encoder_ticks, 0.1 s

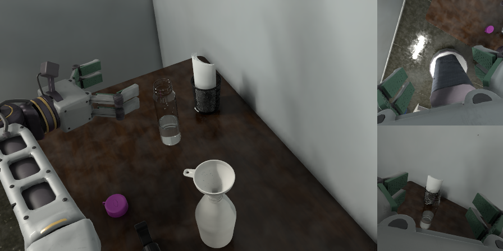R joints 69 76 -82 132 -2 -81 -86, 609 -373 267, 89 -42 -18, -42 -91 0, 112. L joints 126 15 -91 76 -57 106 -115, 507 -18 492, 0 0 -100, 0 -100 0, 112. Torso joints 202. Camera 145 -721 711, 63 28 -72, 33 -94 -8
2838,2907,1117,3546,2022,1131,1069,112,3487,2221,1012,2916,1398,3252,745,112,202

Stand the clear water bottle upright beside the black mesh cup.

2839,2908,1124,3548,2027,1129,1063,112,3487,2221,1012,2917,1398,3251,745,112,202
